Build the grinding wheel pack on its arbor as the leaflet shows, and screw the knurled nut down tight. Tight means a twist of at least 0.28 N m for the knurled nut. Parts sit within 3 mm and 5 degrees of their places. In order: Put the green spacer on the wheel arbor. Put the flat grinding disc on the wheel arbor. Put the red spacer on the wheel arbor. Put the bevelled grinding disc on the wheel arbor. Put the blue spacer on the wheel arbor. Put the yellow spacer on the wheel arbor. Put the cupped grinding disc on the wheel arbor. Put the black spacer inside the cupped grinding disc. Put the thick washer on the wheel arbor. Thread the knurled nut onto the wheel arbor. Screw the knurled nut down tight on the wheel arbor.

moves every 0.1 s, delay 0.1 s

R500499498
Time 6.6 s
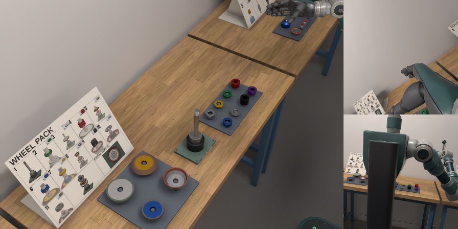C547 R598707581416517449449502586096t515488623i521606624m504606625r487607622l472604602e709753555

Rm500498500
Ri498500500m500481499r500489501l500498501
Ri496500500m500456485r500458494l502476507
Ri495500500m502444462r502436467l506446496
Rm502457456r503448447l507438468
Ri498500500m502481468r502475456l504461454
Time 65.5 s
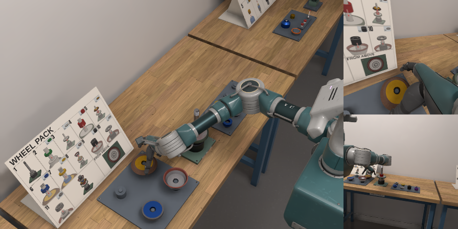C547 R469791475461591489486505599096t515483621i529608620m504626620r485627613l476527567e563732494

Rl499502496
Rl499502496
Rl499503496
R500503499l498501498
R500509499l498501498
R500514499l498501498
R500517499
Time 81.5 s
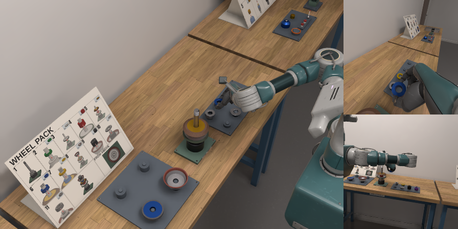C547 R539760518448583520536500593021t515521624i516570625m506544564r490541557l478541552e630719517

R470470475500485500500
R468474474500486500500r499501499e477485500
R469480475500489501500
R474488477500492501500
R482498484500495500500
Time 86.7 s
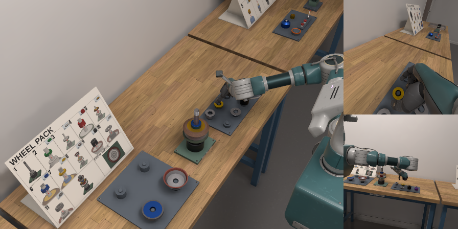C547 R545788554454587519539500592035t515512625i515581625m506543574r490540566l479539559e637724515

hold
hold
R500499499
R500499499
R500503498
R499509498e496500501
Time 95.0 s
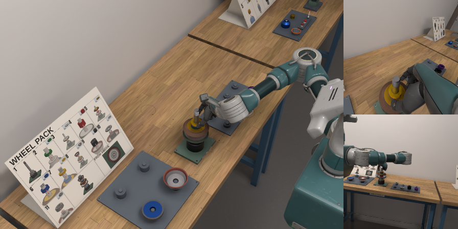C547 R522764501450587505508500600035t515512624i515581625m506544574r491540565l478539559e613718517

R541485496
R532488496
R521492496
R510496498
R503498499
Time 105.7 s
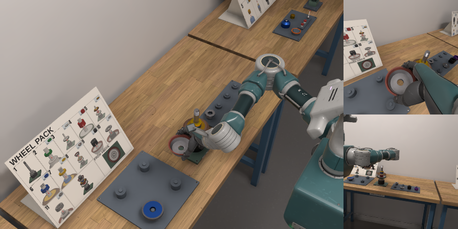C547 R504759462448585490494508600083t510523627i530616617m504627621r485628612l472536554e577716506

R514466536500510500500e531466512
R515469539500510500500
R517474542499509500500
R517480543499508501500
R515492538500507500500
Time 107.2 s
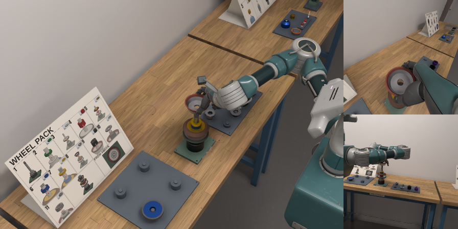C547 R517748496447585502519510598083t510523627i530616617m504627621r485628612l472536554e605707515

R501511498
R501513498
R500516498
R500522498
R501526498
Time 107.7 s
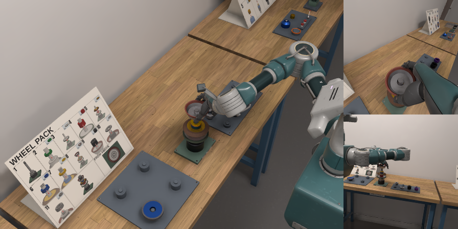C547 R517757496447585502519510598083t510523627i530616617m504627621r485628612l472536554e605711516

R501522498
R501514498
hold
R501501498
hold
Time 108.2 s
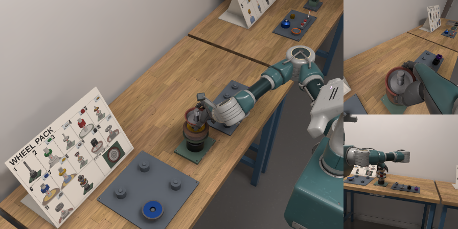C547 R517765496447584502518509598083t511523627i530616617m504627621r485628612l472536554e605716516

hold
Rt499494499i500500501l502500501
Rt502487499i500500501
Rt506481499i500499500
Rt507476499l502501500
Rt502481498
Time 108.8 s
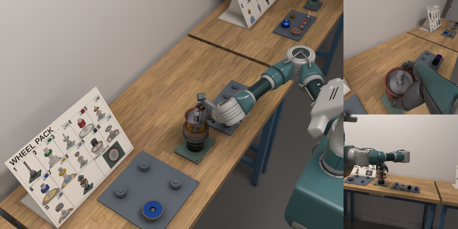C547 R517765496447585502519509598096t515509626i531617616m504627621r485628612l474536555e605716516

Rt497486497
Rt495486496l502500500
Rl502500500
Rt498492497
Rt499494498l501501500
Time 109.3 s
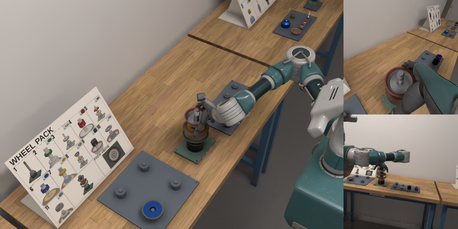C547 R517765496447585502519509598096t512485622i531617616m504627621r485628612l477537555e605716516

Rt499493497l501501500
Rl501501500
R501499499t500495498l501500500
R505497501
R511495502
R519490501t500499499e519493502
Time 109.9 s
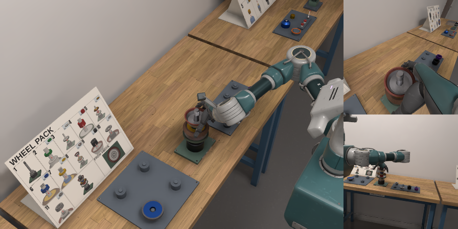C547 R518765496447585502519509598096t511479619i531616616m504627621r485628612l479537555e606715516

R526486499t502505502
R529485497t502508504
R527485497t503510504
R521489497t502507503
R514492497
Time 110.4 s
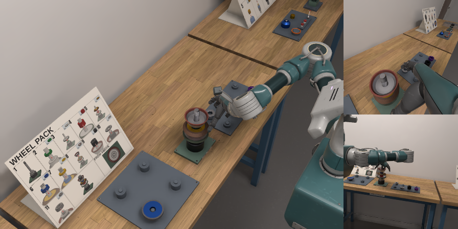C547 R531758496446584502519509598096t513484622i531616616m504627621r485628612l479537555e619712517

R507496497t501502501
hold
hold
hold
Ri497499502m500492503r500498501
Ri492496505m499461504r500476508
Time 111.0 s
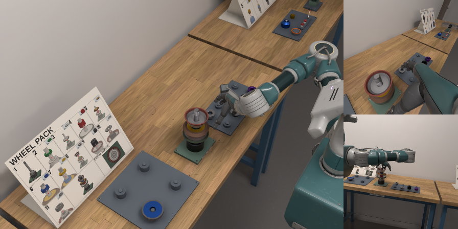C547 R535756496447585502519509598096t515489623i531616616m504627621r485628612l479537555e622712517

Rt500499500i489492507m500427482r502435500l500501501
Ri489490506m502429455r504420470l500501503
Ri492492503m503457455r505439450l500501504
Rl500501504
Rm500497492r501495481
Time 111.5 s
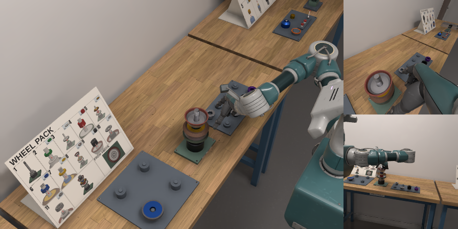C547 R535756496447585502519509598071t515488623i516604624m506544582r490541581l479538558e622712517

Rm500500494
Rr500501495
Rr500501496
Rr500501496
hold
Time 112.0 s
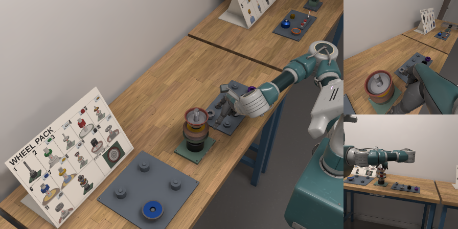C547 R535756496447585502519509598070t515488623i515602625m506544574r490540567l479539560e622712517

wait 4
R504501505500502500500t500509501i500495500
R508504512500503500500t500515501i500490500
R514508521501505500500t500515501i500490500
R519511528501508500500t500512500
R522512534502511500500t500512500i500493499
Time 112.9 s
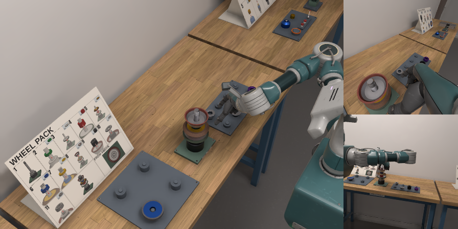C547 R539758502447585505523509597051t515501624i515591626m506544574r490540566l479539560e628713517

R524513536502513500500t500507500i500491500e526504495
R524514537502515499500t500505500i500495500
R523514537503516499500t500499500i499500500
R523515537503516499500t500504500i500496500m500500499r500500499l500500499
R524515537503516500500t500501500i500498500m501500500r500499500l501500500
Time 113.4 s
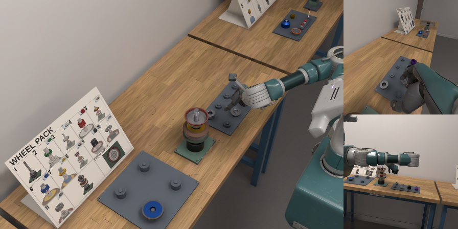C547 R552766523451585521547506588037t515511624i515584626m506544574r490540566l479539560e640716515

R524515537502517500500t500503500i500496500r500500499
R523516537502517499500t500509499i500491499m500500498r500500498l500500499
R523517536503515499500t500499500i500499500m499500500r500501500l500500501
R522517536503514500500t500498500i500502500m500500501r500500501l500500501
R521518533502512500500l500500501
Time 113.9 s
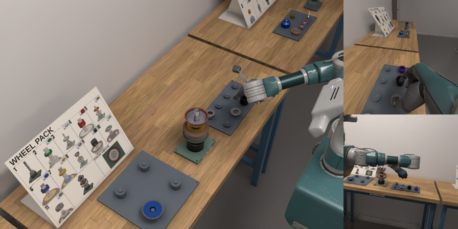C547 R565775544461584538571502571027t515518624i515576625m506544573r490540565l479539559e645719513

R518518528501509499500
R513516519501506500500e500501500
R507512510501504500500e497499501
R503506503
hold
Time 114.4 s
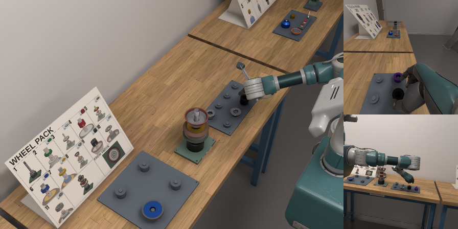C547 R574785559467583545581500559034t515513624i515581625m507544575r490540566l479539560e646720513

hold
R500499499
R500500499
R500506499
R500512498
R500517498
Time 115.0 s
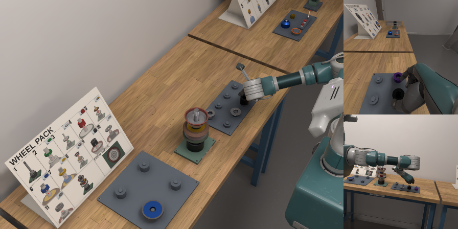C547 R574786559467583545581500558034t515513624i515581625m507544575r490540566l479539560e645721513

R500519499
R500518499
R500514498
R500507498
hold
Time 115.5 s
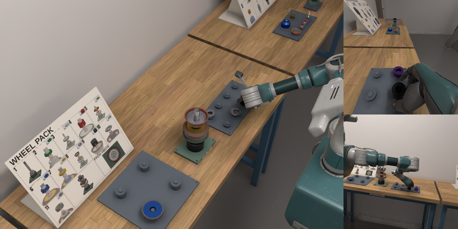C547 R574796559468583545581500558034t515513624i515581625m507544575r490540566l479539560e642723514

hold
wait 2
Rt500506500i500495500
hold
Rt500506500i500495500
Rt500504500i500495500
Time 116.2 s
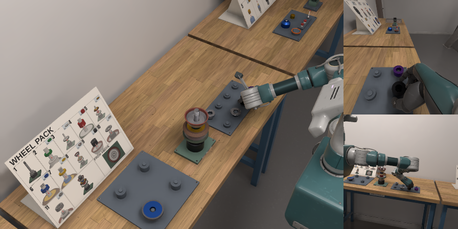C547 R574796559468583545581500558028t515518624i515577625m507544575r490540566l479539560e642724514

Rt500504500i500495500
Ri500495500
Rt500504500i500495500
Rt500502499i500497499m500500499
Rt500508498i501492498m500500498r500500498l500500498
Rt501513497i502487497m500500497r500500497l501500497
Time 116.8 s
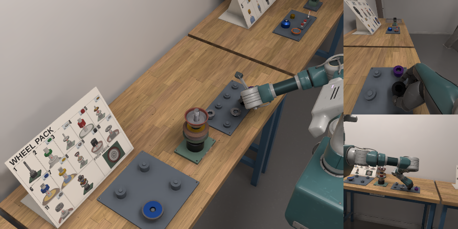C547 R574796559468583545581500558022t515521624i515572625m507544574r490540566l479539560e642724514

R500495498t501514497i502487497m500500497
R500488498t501514497i501486497m500500497r500500497l501501497
R497481494500498500500m500500497r500500497
R491475487500496500500m500500497l500500498
R483470480501493500500i502487497m500500497r500500497l500500498
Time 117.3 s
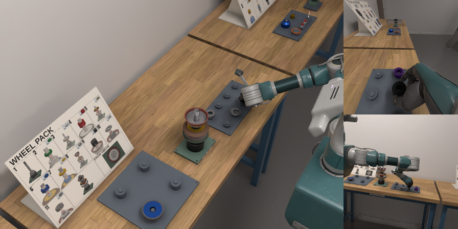C547 R573791557467583544580500560020t515522624i515570625m507544570r490540562l479540556e643722514

R476467475501490500500
R473468471500488500500m500500497r500500497l500501498
R472468470500487500500
R472469469500486500500m500500497r500501498l500501498e492491503
R472470469500484500500e492491503
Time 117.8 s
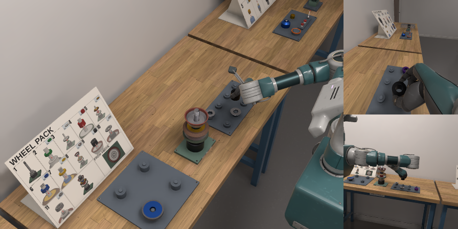C547 R558774543458583537566500575020t515522624i515571625m507544565r490540558l479540553e642719514

R471471468500483500500e490491501
R471471468500484500500m500501498r499501499l500501499
R471471468500484500500
R471473468500483500500
R470474467500484500500r500501499
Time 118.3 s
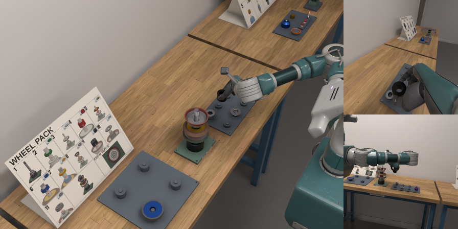C547 R542758526449583522540500592021t515522624i515571625m507545562r490542557l478542551e635714516

R469474467500485501500
R469475467500486501500
R469477467500487500500e474487500
R471481468500490500500e471488499
R475487473500493500500e473491498
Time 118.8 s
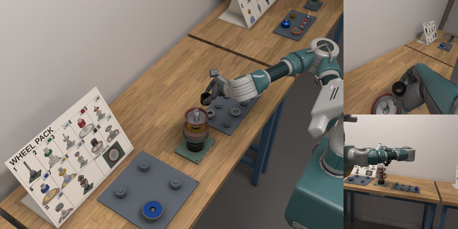C547 R524745508445583508514499599021t515522624i515571625m507545562r490542556l478542551e621708517

R483496480500495500500
R492505489
R498507495499499501500
hold
hold
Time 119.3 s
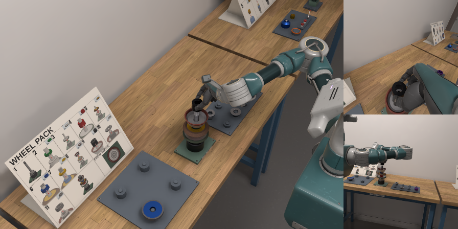C547 R518745501444583504508500600021t515522624i515571625m507545562r490542556l478542551e612707516

hold
R499504499
R499509499
R500510499
R500509498
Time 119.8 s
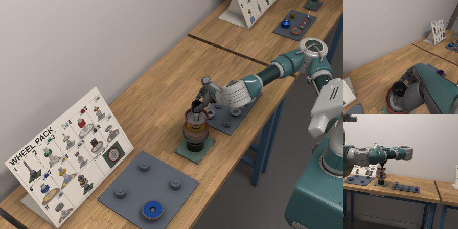C547 R517748501444583504508500600021t515522624i515571625m507545562r490542556l478542551e612708516

R500511498
R501514498
R501518498
R501520499
R500517499
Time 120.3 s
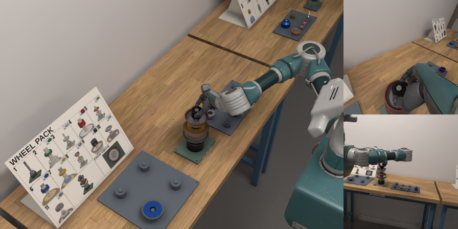C547 R518756501444583504508500600021t515522624i515571625m507545562r490542556l478542551e612711517

R500512498
R501506498
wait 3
Rt501507499i501493499
Rt499500500i500500501
Rt500499500i500501500
Rt500498500i500501500
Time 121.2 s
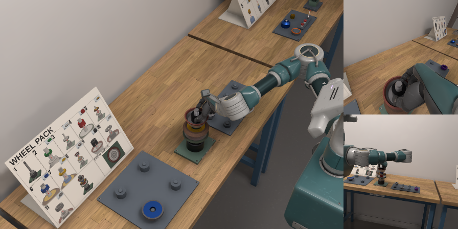C547 R518761501444583504508500600022t515521624i515572626m507545562r490542556l478542551e612714517

Rt500498500i500502499
Rt500497500i500503500
Rt500492500i500509500m500499504r500500503l501498502
Rt500492500i500509500m500498507r500499504l500499503
Rm500499509r500498507l501498506
Rt500496500i500504500m500499507l500500504
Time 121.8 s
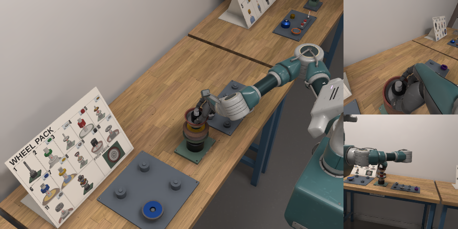C547 R518761501444583504508500600033t515514624i515579625m507543567r490541559l478540553e612714517

Ri499505500m499500505r500500504l500500502
Rt499495500i499506500r500500502l500500502
Rr500500502
Rt499494500i499507500r500500502
Rt499493500l500500501
Ri500508500r500500501
Rt500491501i500509500
Ri500510500l501499501
Rt500490501
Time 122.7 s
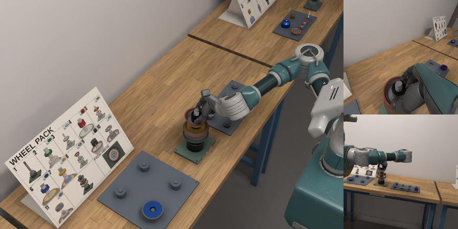C547 R518761501444583504508500600033t515514624i515580625m506543574r490540566l478540559e612714517

Rt499490500i499510500
Rt499490500i499511500
Rt498490499
R502498499t498489499i499511499
R508492500500502499500
R518488505500505499500t498489499i499511499
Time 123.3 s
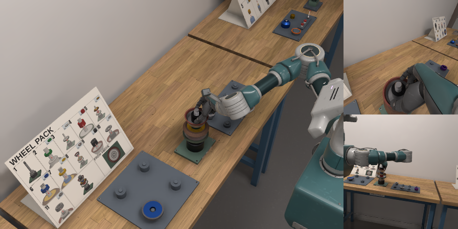C547 R518759502444583505508500600038t515510625i515583626m506543574r490540566l479539560e612714517

R529488513500508499500t500497500i500503500
R536495521500511499500t501510500i501489500m500500499r500500499l500500499
R538506527500514499500t501503500i501497500m500500501r499500500l500501500e532500499
R536516531500516499500t500505500i500495500r499500500l500500501
R533522532499518498500t500502500i500496500m500500501r500500501l500500501
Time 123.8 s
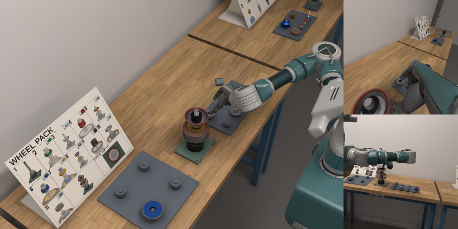C547 R536758513448584515528500596042t515508624i515586625m506543574r490540566l479539559e625713517

R531527532499519498500t500509500i500489500m501500498r500500498l500500499
R529528532500519498500t501500500i500499500m500501500r501500500l501500500
R528530531500518498500t500499500
R527532530500517498500t500497500m500500501r500500501l500500501
R525533529500515499500
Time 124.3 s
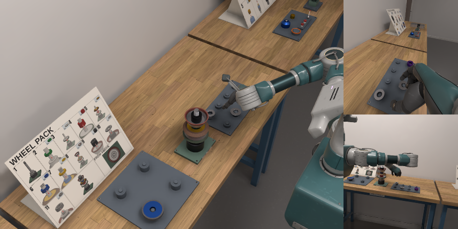C547 R553774532458586530559500581038t515510624i515583625m506544574r490540566l479539560e635718516

R522533527500513499500
R518529521500510499500
R511522513500506499500
R506514506500503499500
hold
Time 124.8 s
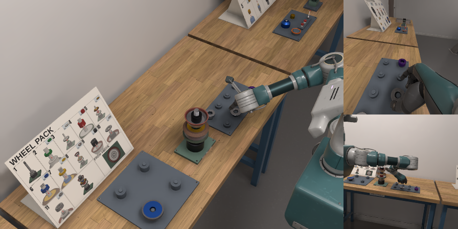C547 R562790544466587537573500569038t515510624i515583625m506543574r490540566l478539560e637723515

hold
R500499498
hold
R500503498
R500509498
R500514498e496500501
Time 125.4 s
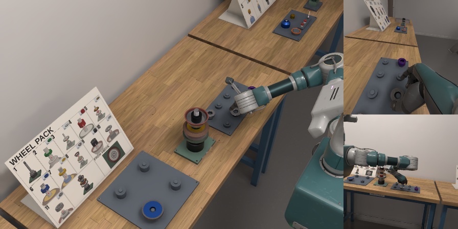C547 R563791544466587537573499568038t515510624i515583625m506543574r490540566l478539560e636723515

R500518498
R500518498
R501517498
R500511499
R500504499
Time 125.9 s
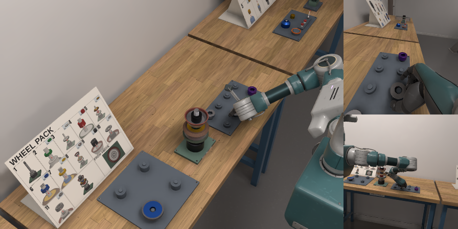C547 R563800544467587537573499568038t515510624i515583625m506543574r490540566l478539560e633725516

hold
hold
hold
Rt500503500i500497500
Rt500506500i500495500
Ri500495500
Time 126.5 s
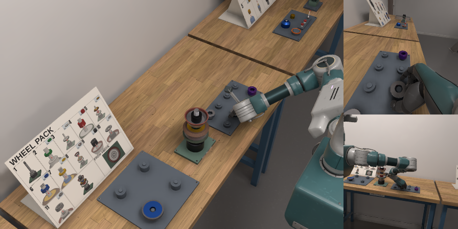C547 R563802544466587537573499568037t515511624i515582625m506543574r490540566l478539560e633726516

Rt500504500i500495500
Rt500503500i500495500
Rt500503500i500495500
Rt500504500i500495500
Rt501500500i500501500
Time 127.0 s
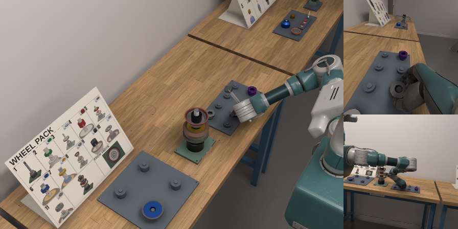C547 R563802544466587537573499568027t515517625i515575625m506543574r490540566l478539560e633726516

Rt501505499i501495499r500500499l501500499
Rt501510498i501490498m500500497r500500497l501500497
R500498499t501514497i502485497
R500491498m500500497r500500497l501500497
R499482497t500514498i501485498m500500497r500500497l501500497
R494472493500497501500m500500497
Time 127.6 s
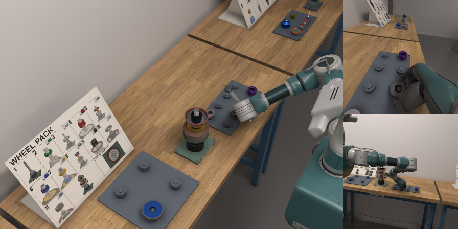C547 R563800544467587537573499568025t515519624i516574625m506543571r490540563l479539557e633725516

R489464488500493500500t501514498i501486497m500500497r500500497l500500498
R483460482500490500500m500500497r500500497l500500498
R479459478500488500500
R476461476500487500500m500500497r500501497l500501498
R475463475500486500500
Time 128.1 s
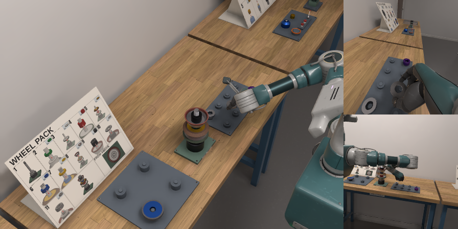C547 R555781537461587531563500578025t514518624i515573625m506543567r490540559l479539553e635720516

R474464474500485500500
R474465474500484500500m500501498r500501499l500501499
R473466473500484500500e488486501
R472467472500485500500e484485501
R470469471500485500500m500501499r499501499l500501499e482487501
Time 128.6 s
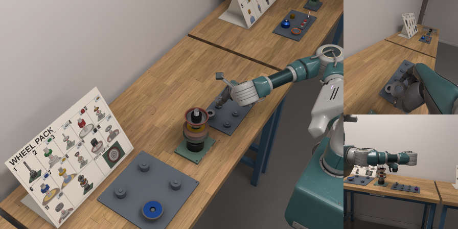C547 R541762523454587519538500592025t515518624i515573625m506544564r490541557l478541552e629714517

R470471470500486501500e480488500
R470473469500487501500e476488499
R470478469500489500500e472488498
R474488474500492500500
R480498480500494500500
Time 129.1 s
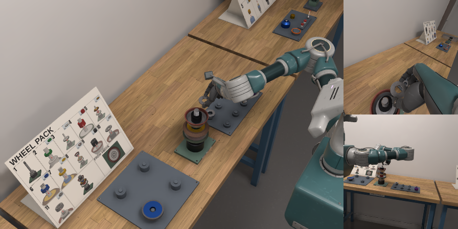C547 R524747507451587507514500599026t515518624i515573625m506545563r490542556l478542551e616707516

R490507488
R497512494500498501500
R500509497
hold
R500500498
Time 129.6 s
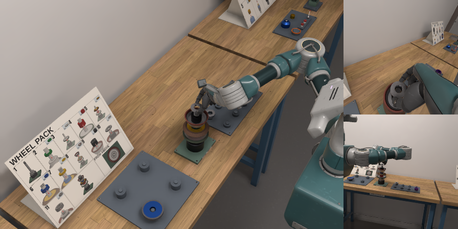C547 R518750501450587504508500600026t515518624i515573625m506545563r490542556l478542551e610708516

hold
R500500499
R500502499
R500505499
R500506499
